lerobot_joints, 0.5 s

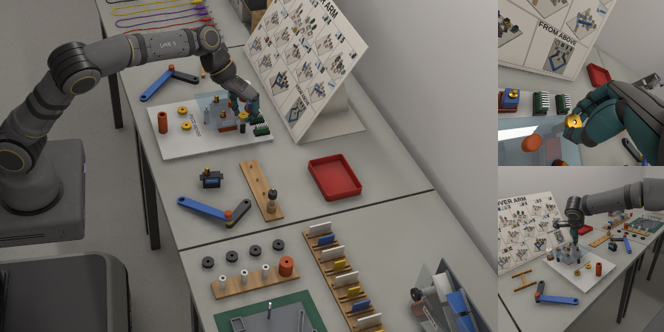R joints 17 30 44 82 -59 63 78, 584 65 66, 0 -1 -100, 82 -58 1, 18, tips 13 19 104, 18 51 105, 4 49 105. Torso joints 346. Camera 353 -1159 1134, 14 69 -71, 99 -16 4
{"j1.pos": 16.5, "j2.pos": 30.5, "j3.pos": 44.0, "j4.pos": 82.5, "j5.pos": -59.1, "j6.pos": 63.1, "j7.pos": 77.8, "grip.pos": 23, "thumb_x.pos": 13.1, "thumb_y.pos": 19.4, "thumb_z.pos": 104.4, "index_x.pos": 17.6, "index_y.pos": 51.2, "index_z.pos": 105.0, "middle_x.pos": 3.9, "middle_y.pos": 49.2, "middle_z.pos": 105.5, "t1.pos": 346.4}

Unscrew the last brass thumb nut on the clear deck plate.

{"j1.pos": 35.9, "j2.pos": 29.5, "j3.pos": 58.0, "j4.pos": 90.1, "j5.pos": -50.0, "j6.pos": 43.8, "j7.pos": 41.4, "grip.pos": 4, "thumb_x.pos": 13.5, "thumb_y.pos": 34.9, "thumb_z.pos": 100.4, "index_x.pos": 17.0, "index_y.pos": 41.3, "index_z.pos": 101.6, "middle_x.pos": 4.1, "middle_y.pos": 41.9, "middle_z.pos": 102.3, "t1.pos": 346.7}
